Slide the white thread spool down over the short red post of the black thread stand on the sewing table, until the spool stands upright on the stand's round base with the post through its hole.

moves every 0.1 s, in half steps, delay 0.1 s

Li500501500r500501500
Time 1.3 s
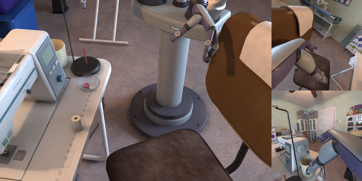C544 R429630515480562424412455486105t516488636i528615637m505616638r482616634 L543633437444560442421485560106t517512636i528385637m506384638r482384634

L489502494500502500500t500494501i499506501m500506500r501506500
L470504483501506497500t500489501i499511501m500512500r501512500
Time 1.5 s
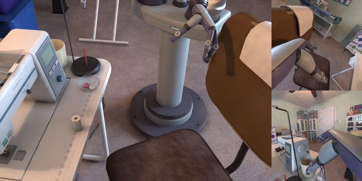C544 R429630515480562424412455486105t516488636i528615637m506616638r482616634 L542634437444560442422485561106t517511636i528387638m505385638r483386634

L447506471502510495500t500488501i499513500m500512500r501512500
L433508462501514493500t500488500i499511500m500512500r501512500
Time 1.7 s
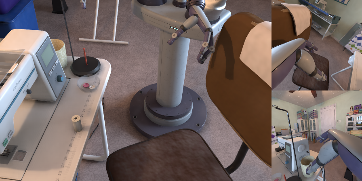C544 R429630516480562424412455486105t516488636i528615637m505616638r482616634 L536634434443561445424487563090t517502637i527396638m506395638r483395634

L419512456500520491500t500489500i499510500m500512500r501512500
L412514450501524488500t500489500i499510500m500512500r501511500
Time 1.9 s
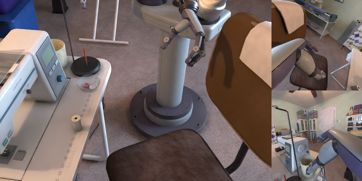C544 R429630516480562424412455486105t516488636i528615637m506616638r482616634 L528636429442563449428489569077t517495637i527402638m505402638r484402634

L406516448501528487500t500496500i500504500m500501500r501506500
L406516448500530485500t500485499i499509499m500503499r500503500
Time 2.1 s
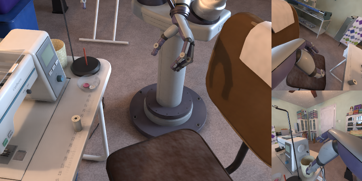C544 R429630516480562424412455486105t516488636i528615637m506616638r482616634 L517638424440567456435492575066t517490637i526408638m505407638r484407634

L406518448502532484500t500498500i500502500m500502500
L407520450502534484500t500492500i500506500m500506500r500501500
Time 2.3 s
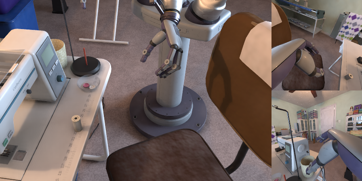C544 R428630516480562424412455486105t516488636i528615637m505616638r482616634 L507640418440571463444495582057t517483637i526411638m506407637r485408634

L404522449502534484500t500505500i500498500m500502500
L405524451502534484500
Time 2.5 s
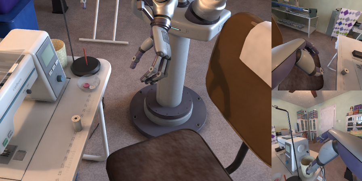C544 R428630516480562424412455486105t516488636i528615637m506616638r482616634 L497643413441575472454498589056t517483637i526412638m506410638r485408634

L406528452502532486500m500499500
L406534452502532486500
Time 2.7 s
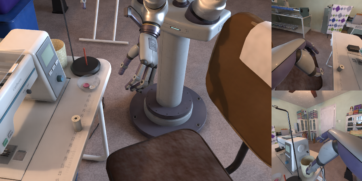C544 R428630516480562424412455486105t516488636i528615637m505616638r482616634 L486646408442579480465499594061t517487637i526410638m506410638r485408634

L407540454501530488500
L411544459500526491500
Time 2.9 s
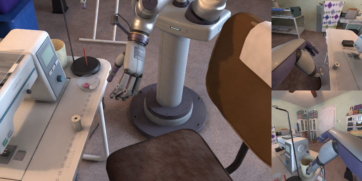C544 R428630516480562424412455486105t516488636i528615637m506616638r482616634 L476650404445582487476500597062t517488637i526409638m506409638r485408634

L416550465500520491500
L426552472499514494500
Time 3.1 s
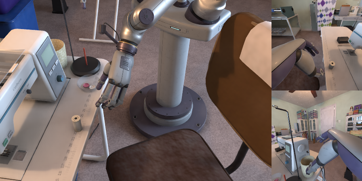C544 R429630516480562424412455486105t516488636i528615637m506616638r482616634 L467656400447585492484500599062t517488637i526409638m505409638r485408634

L439554477499508498500
L457548487
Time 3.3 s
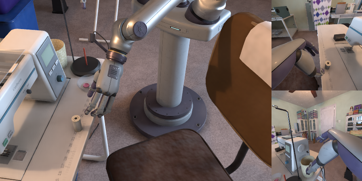C544 R428630515480562424412455486105t516488636i528615637m505616638r482616634 L460662397448585494488500599062t517488637i526409638m505409638r485408634

L475530494
L488512499
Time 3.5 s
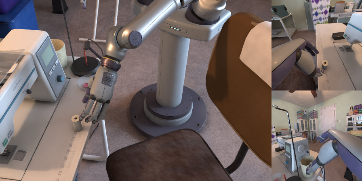C544 R428630515480562424412455486105t516488636i528615637m506616638r482616634 L457665397448585494488500599062t517488637i526409638m505409638r485408634

hold
L500502500
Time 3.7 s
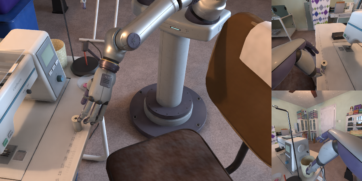C544 R428630515480562424412455486105t516488636i528615637m506616638r482616634 L457665397448585493487500599062t517488637i526409638m506409638r485408634

hold
hold
L493512499t500496500i500503500m500503500r500503500
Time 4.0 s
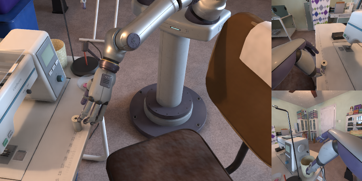C544 R428630516480562424412455486105t516488636i528615637m506616638r482616634 L457666397448585493487500599062t517488637i526409638m506409638r485408634

L485526496t500494500i500505500m500505500r500505500
L480536496m500505500
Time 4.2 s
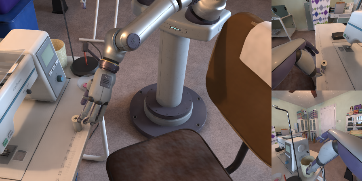C544 R428630516480562424412455486105t516488636i528615637m506616638r482616634 L456667396448585493487500599059t517486637i526411638m506411638r485410634

L479536496t500496500i500505500m500505500r500505500
L479532496t500496500i500505500m500505500r500505500
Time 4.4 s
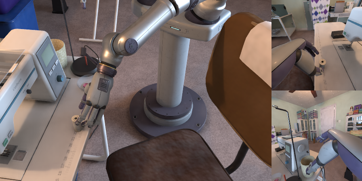C544 R428630516480562424412455486105t516488636i528615637m505616638r482616634 L454671396448585493488500599052t517483637i526414638m506414638r485413634

L481528497i500505500m500505500r500505500
L488518499t500496500i500505500m500505500r500505500
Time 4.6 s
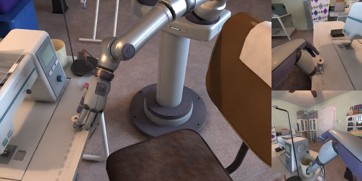C544 R428630515480562424412455486105t516488636i528615637m506616638r482616634 L451675396448585493488500599047t517481637i525417638m505417638r485416634

L493512499500500500500t500496500i500505500m500505500r500505500
Lt500496500i500504500m500505500r500505500
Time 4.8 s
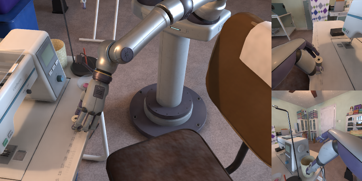C544 R429630515480562424412455486105t516488636i528615637m505616638r482616634 L450676396448585493487500599042t517479637i525420638m506420638r486419634

Lt500496500i500504500m500505500r500505500
Lt500496500i500504500m500505500r500505500
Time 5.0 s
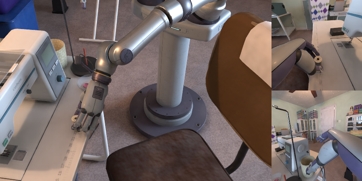C544 R428630515480562424412455486105t516488636i528615637m505616638r482616634 L450677395448585494488500599037t517476637i525423638m505424638r486422634

Lt500496500i500504500m500505500r500505500
Lt500496500i500504500m500505500r500505500
